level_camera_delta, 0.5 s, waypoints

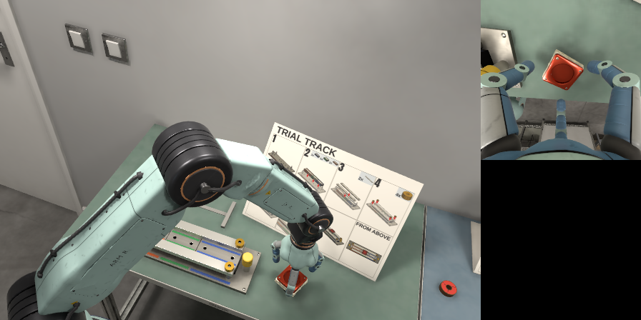R 191 941 525, 0 100 0, 71 0 -70, 91, tips 0 -54 147, 46 27 146, -46 27 147. Base. Camera 1011, 4 71 70, 100 -6 0

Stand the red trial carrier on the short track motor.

R501532502500500500489t500504500i497498500m503497500 B499500500
